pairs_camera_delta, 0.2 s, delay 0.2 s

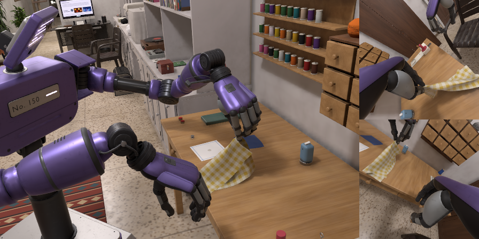R 7 296 1062, 9 90 42, 99 -12 5, 50, tips 26 44 217, 37 120 219, 7 120 219, -22 121 213, -48 125 191. L 254 60 1350, 32 84 44, -29 -36 89, 0, tips 24 -73 217, 37 -94 222, 7 -85 218, -22 -88 213, -48 -92 191. Camera 860, -9 -90 -42

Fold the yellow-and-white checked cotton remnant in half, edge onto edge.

R: position x=+0 y=+0 z=+0 rotation rx=+0.0 ry=+0.1 rz=-0.1 grip=+1 thumb thumb_x=+0 thumb_y=+0 thumb_z=+0 middle middle_x=+0 middle_y=+0 middle_z=-1 ring ring_x=+0 ring_y=+0 ring_z=-1 little little_x=+0 little_y=+0 little_z=+0 | L: position x=-29 y=-64 z=-40 rotation rx=+2.2 ry=+13.6 rz=-3.5 thumb thumb_x=+5 thumb_y=-25 thumb_z=-9 index index_x=-2 index_y=+21 index_z=-8 middle middle_x=+1 middle_y=+5 middle_z=-2 ring ring_x=+0 ring_y=-1 ring_z=+0 little little_x=+0 little_y=+0 little_z=+0
